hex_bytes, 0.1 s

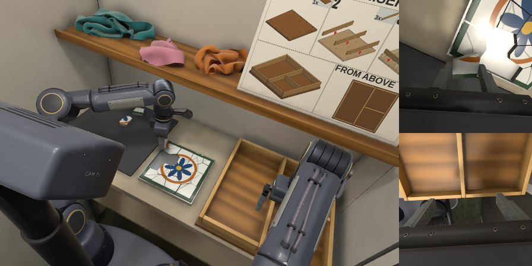R 274 544 278, 0 100 0, 91 0 -41, 110. L -63 672 621, 0 100 0, -6 0 -100, 46. Base. Camera 717, 8 70 71, 99 -12 0

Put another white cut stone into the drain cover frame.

80080080080080080000081A84F7FB8088038ED9D0800800800
